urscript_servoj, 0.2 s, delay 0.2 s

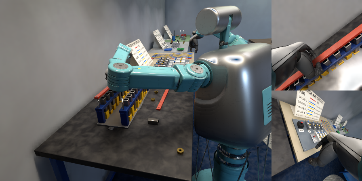R joints 105 57 -57 115 -112 110 -114, 518 -302 221, -1 0 -100, 94 -34 -1, 28, tips 15 17 124, 15 76 126, 6 44 74. L joints 132 71 -106 112 -109 82 -100, 542 381 143, 4 -15 -99, -80 -59 6, 9, tips 18 -30 107, 18 -62 108, 6 -45 63. Torso joints 199. Base. Camera -343 810 502, 77 -50 -39, -57 -82 -8
servoj([1.8354, 0.9912, -0.9921, 2.0070, -1.9483, 1.9250, -1.9952]) # right
rq_move(181) # right
set_thumb([0.015, 0.017, 0.124]) # right
set_index([0.015, 0.076, 0.126]) # right
set_middle([0.006, 0.044, 0.074]) # right
servoj([2.3004, 1.2397, -1.8442, 1.9526, -1.8938, 1.4397, -1.7514]) # left
rq_move(232) # left
set_thumb([0.018, -0.030, 0.107]) # left
set_index([0.018, -0.062, 0.108]) # left
set_middle([0.006, -0.045, 0.063]) # left
set_torso([0.199])
set_base([0.000, 0.000, 0.0000])

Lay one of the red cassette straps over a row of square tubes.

servoj([1.8879, 0.9271, -1.1325, 2.1314, -1.8883, 1.7974, -1.8957]) # right
servoj([2.2707, 1.2554, -1.8598, 1.9780, -1.9373, 1.4022, -1.7220]) # left
rq_move(255) # left
set_thumb([0.017, -0.034, 0.105]) # left
set_index([0.019, -0.056, 0.106]) # left
set_base([0.000, 0.000, 0.0004])
